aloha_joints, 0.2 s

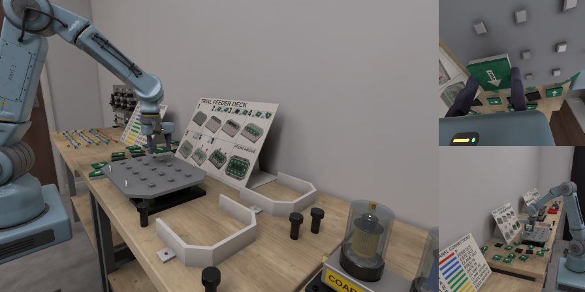R joints 28 15 7 117 -18 57 -123, 433 -157 105, -1 0 -100, -100 3 1, 54. Torso joints 429. Base. Camera 115 -850 315, 64 72 -26, 75 -66 2
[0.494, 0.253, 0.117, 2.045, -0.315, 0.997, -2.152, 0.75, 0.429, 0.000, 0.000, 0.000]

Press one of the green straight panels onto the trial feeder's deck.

[0.497, 0.259, 0.115, 2.042, -0.324, 0.991, -2.165, 0.62, 0.429, 0.000, 0.000, 0.000]
